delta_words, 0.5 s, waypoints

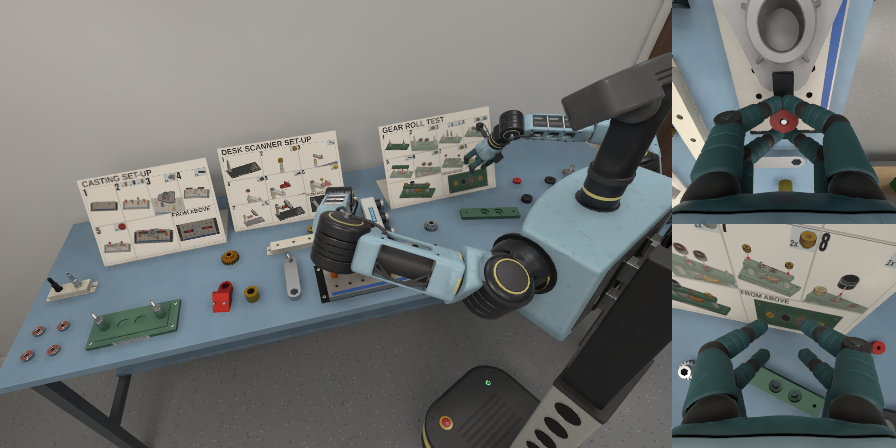R 423 742 1083, -20 87 44, 91 0 41, 32, tips 19 -24 131, 19 24 131, -19 24 131, -19 -24 131. L -42 799 729, 0 100 0, 16 0 -99, 0, tips 20 4 128, 19 -7 130, -19 -5 129, -19 6 130. Base. Camera 1740, -6 67 74, 100 9 0

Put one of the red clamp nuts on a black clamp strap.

R near 1 open 1i500500500m500501500r500500500 L right 1 up 1 near 1 ccw 20 open 24t498514503i500486502m500483502r500513501 B500500500
